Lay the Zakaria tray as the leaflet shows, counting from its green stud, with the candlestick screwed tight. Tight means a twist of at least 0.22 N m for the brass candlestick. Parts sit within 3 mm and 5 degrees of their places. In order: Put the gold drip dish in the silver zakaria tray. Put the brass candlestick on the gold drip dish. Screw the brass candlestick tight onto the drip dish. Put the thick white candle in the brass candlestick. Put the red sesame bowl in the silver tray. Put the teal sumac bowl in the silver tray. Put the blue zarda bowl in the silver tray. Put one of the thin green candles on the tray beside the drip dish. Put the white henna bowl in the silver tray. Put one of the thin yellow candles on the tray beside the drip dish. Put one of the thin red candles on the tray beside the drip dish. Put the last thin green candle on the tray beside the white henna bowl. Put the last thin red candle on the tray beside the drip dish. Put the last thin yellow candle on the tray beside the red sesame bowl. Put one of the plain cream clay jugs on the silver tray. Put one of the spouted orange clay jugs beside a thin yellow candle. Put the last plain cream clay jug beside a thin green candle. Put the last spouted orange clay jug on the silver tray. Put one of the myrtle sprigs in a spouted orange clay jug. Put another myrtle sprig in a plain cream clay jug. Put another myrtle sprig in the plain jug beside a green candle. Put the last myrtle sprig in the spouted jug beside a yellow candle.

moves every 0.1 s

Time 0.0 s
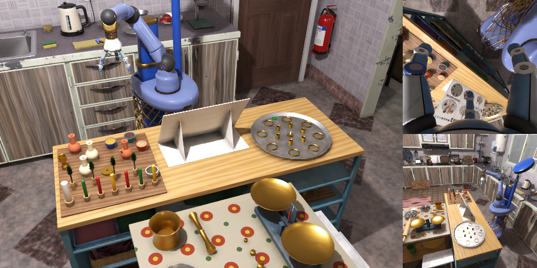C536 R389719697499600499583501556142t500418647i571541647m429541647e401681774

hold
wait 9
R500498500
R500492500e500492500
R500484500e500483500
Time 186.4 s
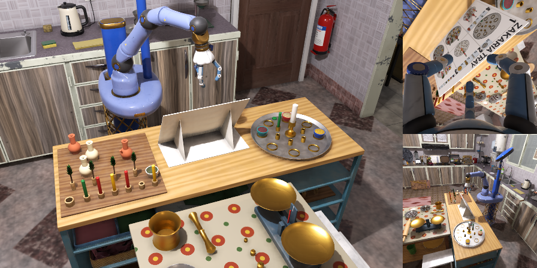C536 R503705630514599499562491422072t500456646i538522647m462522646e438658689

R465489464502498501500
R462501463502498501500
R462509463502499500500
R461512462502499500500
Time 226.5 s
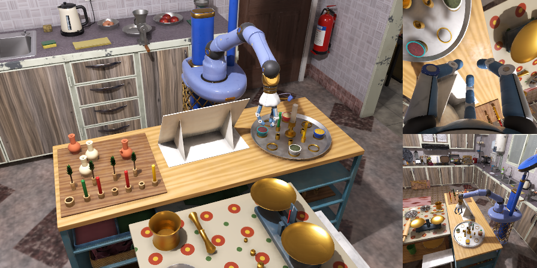C536 R574748608504599484446489416032t500476646i521512647m479512647e553676697

B500477500
B500471501
B500466501
B500460501
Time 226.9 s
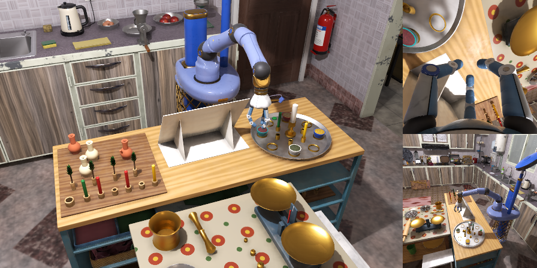C536 R563748604504599484447489416032t500476646i521512647m479512647e542676693

B500454501
B500450500
B500446500
B500442501
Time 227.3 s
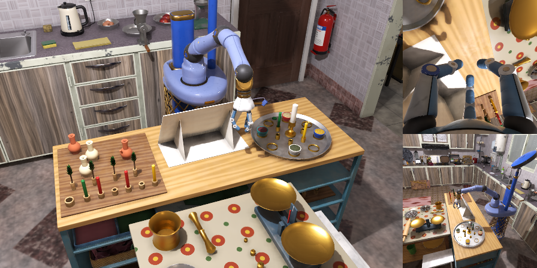C536 R543748597504599484447489416032t500476646i521512647m479512647e521676686

B500440501
B500437501
R500500500 B500436501
B500436501
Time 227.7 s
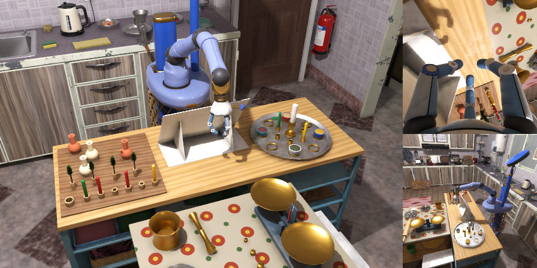C536 R518748589505599484447489416032t500476646i521512647m479512647e496676678

B500436501
B500436501
B500437501
B500439501
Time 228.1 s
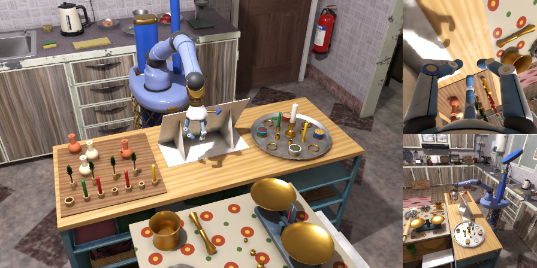C536 R492748580505599484447489416032t500476646i521512647m479512647e470676669

B500442501
B501447501
B501451501
B500455501
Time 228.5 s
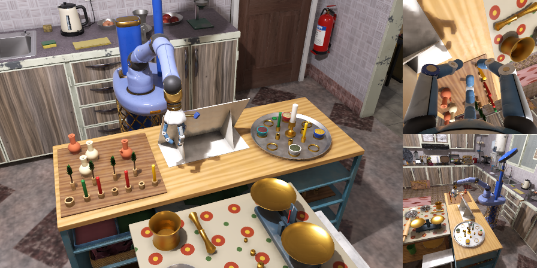C536 R471748573505599484447489416032t500476646i521512647m479512647e448676662

B499460500
B500465500
B500471501
B500478501
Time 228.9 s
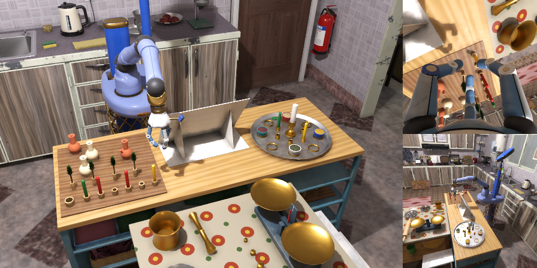C536 R456748568505599484448489416032t500476646i521512647m479512647e434676657

B500484500
B500491500
hold
hold
